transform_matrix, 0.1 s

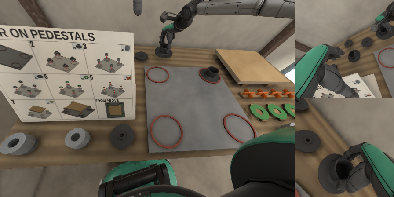R 710 -288 75, 0 0 -100, 100 8 0, 51, tips 15 13 125, 24 80 126, 6 80 125, -10 41 57, -21 41 51. L 492 -72 317, 0 0 -100, -100 0 0, 96, tips 15 12 123, 21 -106 124, 4 -106 125, -13 -107 122, -28 -104 102. Base. Head -16 41. Camera 197 -23 376, 52 -21 -83, -26 -96 7
right matrix: -0.079 0.997 0.004 0.710 0.997 0.079 0.002 -0.288 0.001 0.004 -1.000 0.075; gripper: 0.051; thumb: 0.015 0.013 0.125; index: 0.024 0.080 0.126; middle: 0.006 0.080 0.125; ring: -0.010 0.041 0.057; little: -0.021 0.041 0.051
left matrix: 0.001 -1.000 -0.002 0.492 -1.000 -0.001 0.000 -0.072 0.000 0.002 -1.000 0.317; gripper: 0.096; thumb: 0.015 0.012 0.123; index: 0.021 -0.106 0.124; middle: 0.004 -0.106 0.125; ring: -0.013 -0.107 0.122; little: -0.028 -0.104 0.102
base: 0.000 0.000 0.000
head: -0.275 0.715

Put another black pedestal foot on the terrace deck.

right matrix: -0.123 0.992 -0.004 0.676 0.992 0.123 0.004 -0.269 0.004 -0.003 -1.000 0.074; gripper: 0.037; thumb: 0.017 0.047 0.117; index: 0.022 0.063 0.123; middle: 0.005 0.064 0.121
left matrix: 0.001 -1.000 -0.001 0.492 -1.000 -0.001 0.001 -0.072 -0.001 0.001 -1.000 0.316
